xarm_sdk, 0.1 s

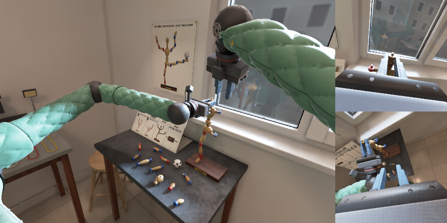R 726 -176 475, 39 16 -91, -8 -97 -21, 29. L 882 -52 370, 100 -10 1, -10 -100 1, 18. Camera 216 -413 630, 66 64 -39, 70 -72 2
right.set_servo_cartesian([725.5, -176.5, 474.9, -167.2, -21.4, -9.7])
right.set_gripper_position(226)
left.set_servo_cartesian([881.7, -51.8, 369.9, 46.3, -89.1, 128.2])
left.set_gripper_position(136)

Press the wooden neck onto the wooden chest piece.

right.set_servo_cartesian([725.6, -176.4, 474.8, -167.1, -21.4, -9.7])
left.set_servo_cartesian([881.1, -51.1, 365.3, 52.3, -89.2, 122.2])
left.set_gripper_position(0)
